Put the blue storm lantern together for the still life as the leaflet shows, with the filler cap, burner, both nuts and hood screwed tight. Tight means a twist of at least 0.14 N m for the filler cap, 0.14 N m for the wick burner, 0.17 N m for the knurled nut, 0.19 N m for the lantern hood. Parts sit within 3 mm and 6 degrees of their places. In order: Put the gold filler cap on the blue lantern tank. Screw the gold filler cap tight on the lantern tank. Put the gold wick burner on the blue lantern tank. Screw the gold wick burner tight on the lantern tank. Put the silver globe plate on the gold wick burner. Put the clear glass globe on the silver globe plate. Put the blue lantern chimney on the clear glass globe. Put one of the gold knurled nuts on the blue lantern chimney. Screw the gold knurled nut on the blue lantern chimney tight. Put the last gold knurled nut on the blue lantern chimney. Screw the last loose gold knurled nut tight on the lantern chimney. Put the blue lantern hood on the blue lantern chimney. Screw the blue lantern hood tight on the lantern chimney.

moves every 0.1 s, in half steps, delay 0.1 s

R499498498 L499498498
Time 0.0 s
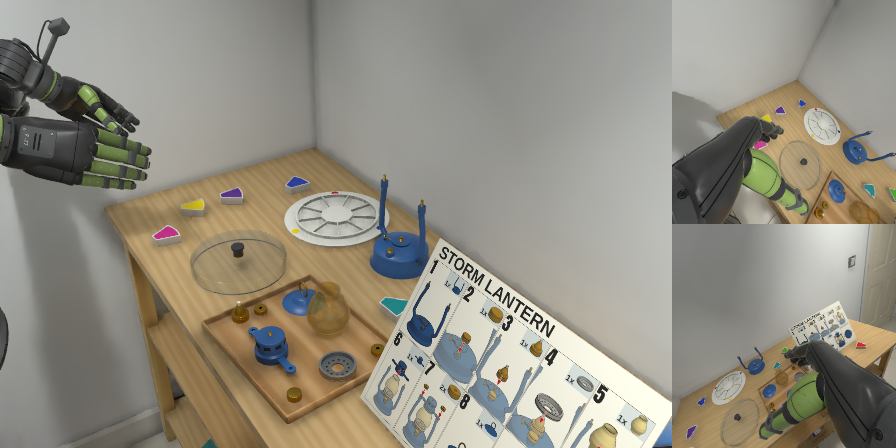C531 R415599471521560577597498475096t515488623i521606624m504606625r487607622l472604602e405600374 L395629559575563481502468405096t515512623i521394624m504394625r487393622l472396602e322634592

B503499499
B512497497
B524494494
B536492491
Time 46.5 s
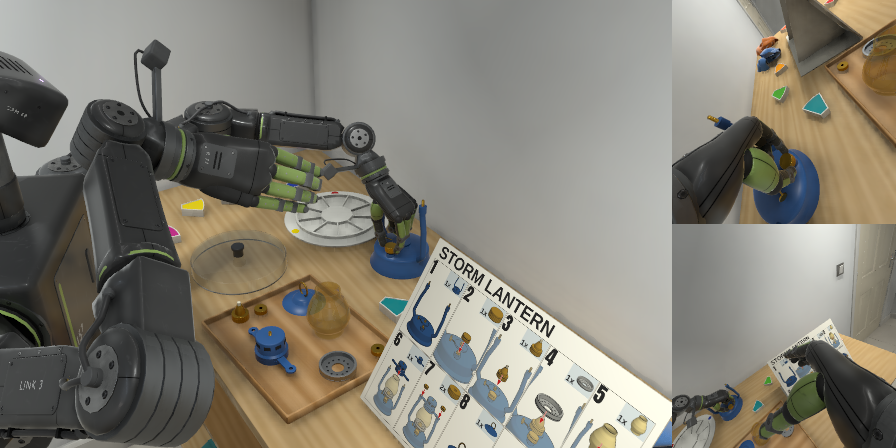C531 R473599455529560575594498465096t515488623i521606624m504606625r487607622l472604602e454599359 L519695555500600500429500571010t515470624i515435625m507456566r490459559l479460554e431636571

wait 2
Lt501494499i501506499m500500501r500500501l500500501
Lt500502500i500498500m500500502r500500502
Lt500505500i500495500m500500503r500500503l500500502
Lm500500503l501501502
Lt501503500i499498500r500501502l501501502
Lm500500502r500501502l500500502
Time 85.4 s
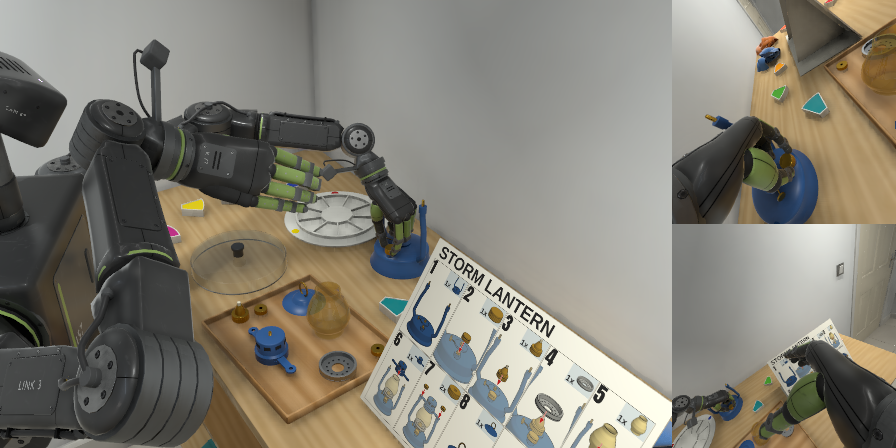C531 R473599455529560575594498465096t515488623i521606624m504606625r487607622l472604602e454599359 L519696555499600500429500571007t511469625i523438626m507456573r491460565l479460559e431636571

Lt496488498i502510498
Lt498491498i500506498
L500498497501500498500t496496499i502501499
Lt493500499i504497500
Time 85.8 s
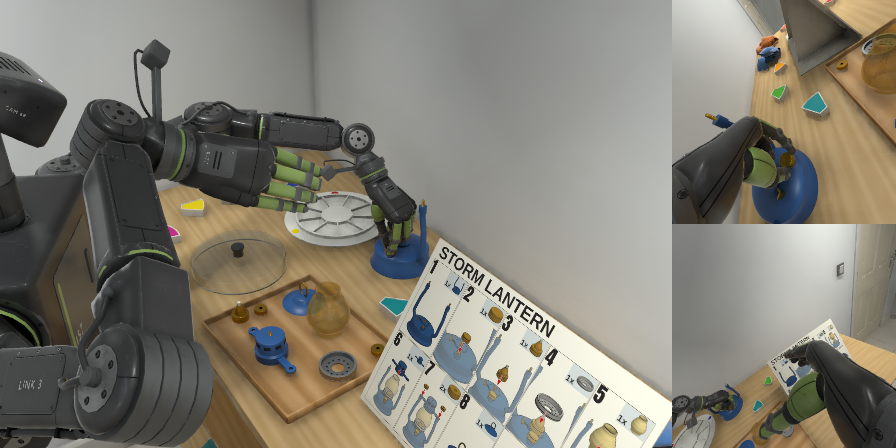C531 R473599455529560575594498465096t515488623i521606624m504606625r487607622l472604602e454599360 L519696556500600500429500571003t505467625i528442625m507456573r491460565l479460559e431636571

Lt494501499i503496500
L500496497t500505499i498493500
Lt508507500i491492500
Lt514507500i487493500
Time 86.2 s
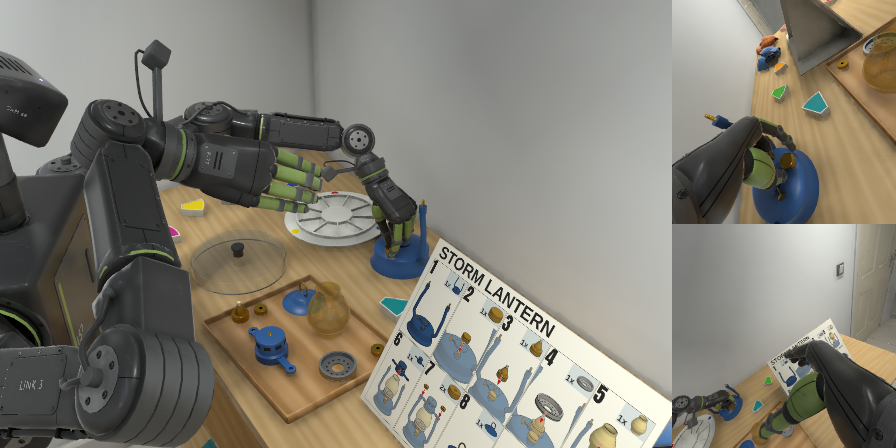C531 R473599455529560575594498465096t515488623i521606624m504606625r487607622l472604602e454599359 L519696556500600500429500571008t501469624i529436625m507456573r491460565l479460559e430636571

Lt501500500i499500500
Lt499500500i500501500
Lt505503500i495499500m499501501
Lm499501502l500501501
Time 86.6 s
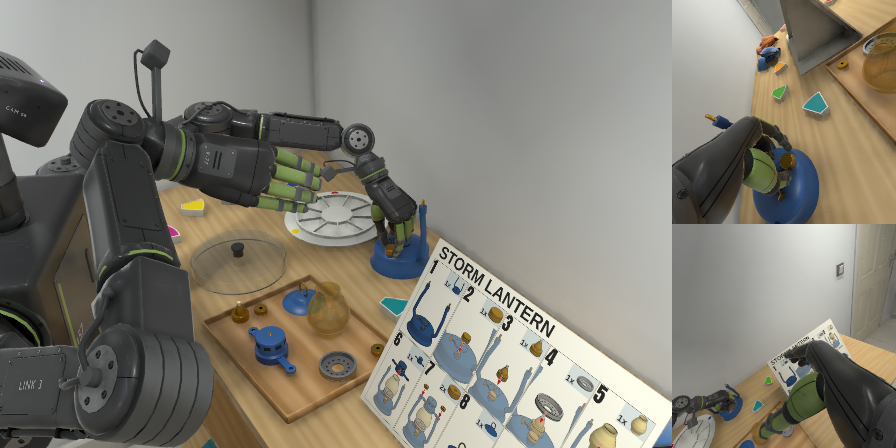C531 R473599455529560575594498465096t515488623i521606624m504606625r487607622l472604602e454599359 L519696556500600500429500571013t506472624i523433625m507456573r491460565l479460559e430636571

Lt507505500i495497500
Li498498500
L497494498
L498478499i499499500
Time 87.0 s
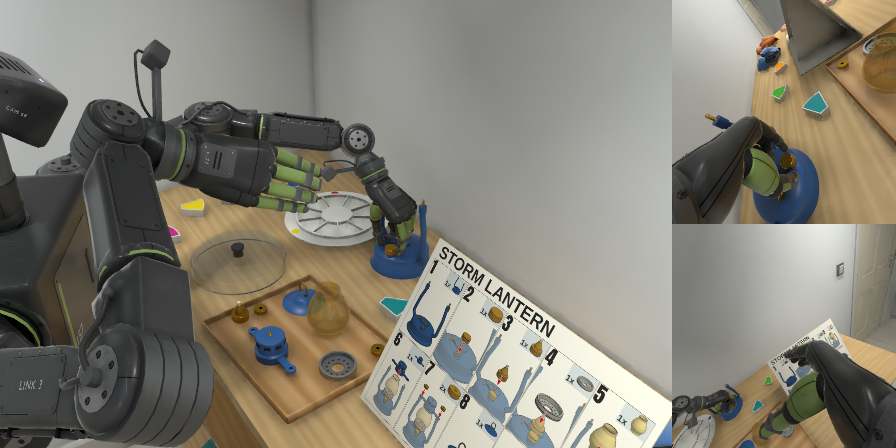C531 R473599455529560575594498465096t515488623i521606624m504606625r487607622l472604602e454599359 L519696556500600500429500571019t515477624i516429625m506457575r491460565l479461560e430636571

L498464499500502500500
L498466499500510500500
L498478499500516500500
L498484496500516500500
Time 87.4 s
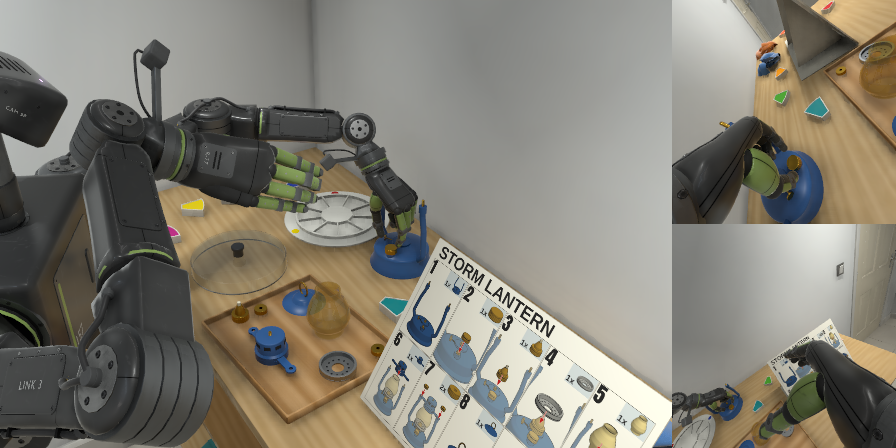C531 R473599455529560575594498465096t515488623i521606624m504606625r487607622l472604602e454599359 L519690556500600500433500574020t515478624i516429625m506457575r491460565l479461560e431635571

L497488498500514500500
hold
hold
hold
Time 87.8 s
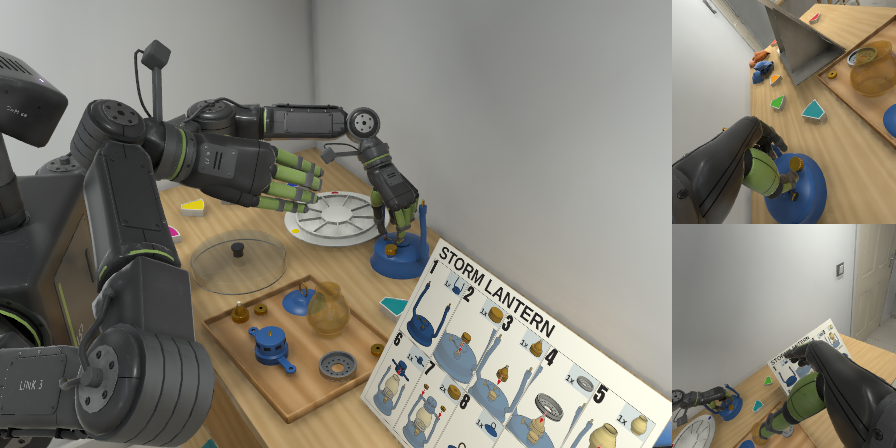C531 R473599455529560575594498465096t515488623i521606624m504606625r487607622l472604602e454599359 L519689556500600500439500579020t515478624i516429625m506457575r491460565l479461560e433635569

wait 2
Lt500505501i500494501m500500505
Lt500515502i501484502m499497521
Lt500526501i503474501m499475543
Lt500528498i506476498m500443543
Lt500520497i504484497m501442526
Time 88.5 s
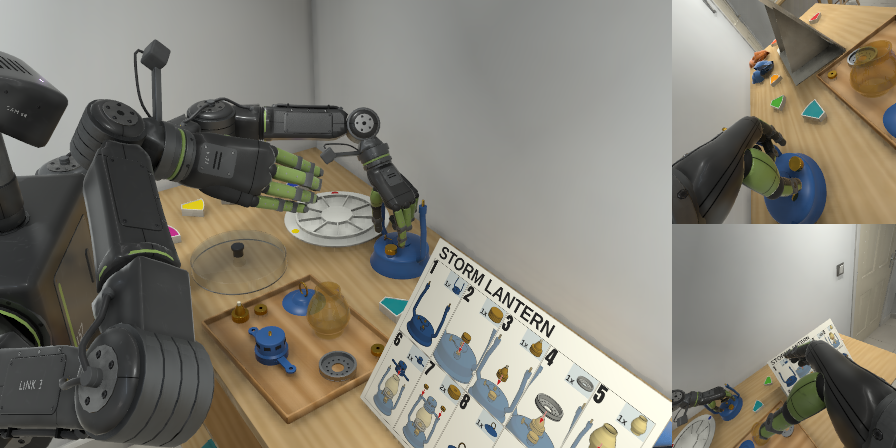C531 R473599455529560575594498465096t515488623i521606624m504606625r487607622l472604602e454599359 L519689556500600500439500579046t515492626i517411628m505453599r491460565l479461560e433635569

Li505492497m501467506
Lm501486499
hold
Lt500494501i501505500m500508500
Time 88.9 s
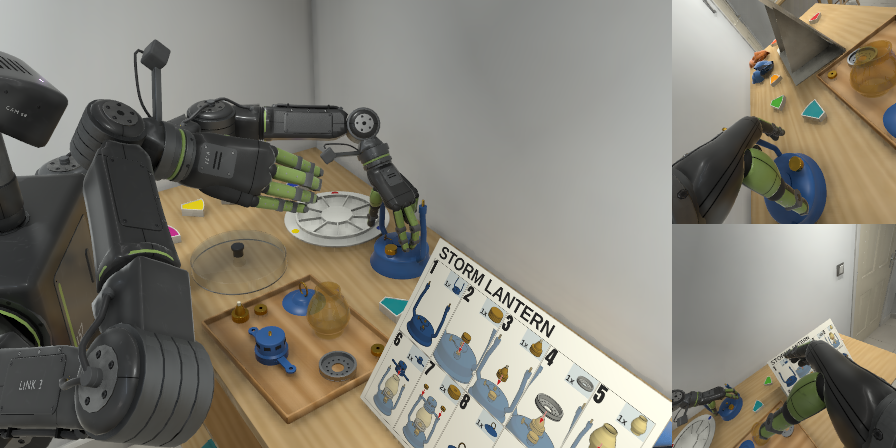C531 R473599455529560575594498465096t515488623i521606624m504606625r487607622l472604602e454599359 L519689556500600500439500579096t515512623i523398626m506398625r491460565l479461560e433635569

Lt500484501i500509499m500513500
Lt500485501i500507499m500512500
Lt500488500i500504498m500512500
Lt500488500i500509499m500512500
